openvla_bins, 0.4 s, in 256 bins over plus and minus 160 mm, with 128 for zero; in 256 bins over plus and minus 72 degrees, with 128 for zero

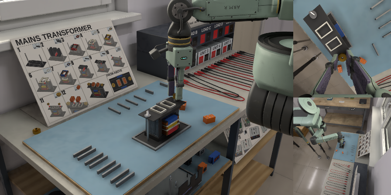R 92 -17 906, 1 90 43, -24 -42 87, 22. Base. Camera 512, 0 -90 -44

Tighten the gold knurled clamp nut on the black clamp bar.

128 128 128 128 204 165 35 128 128 128
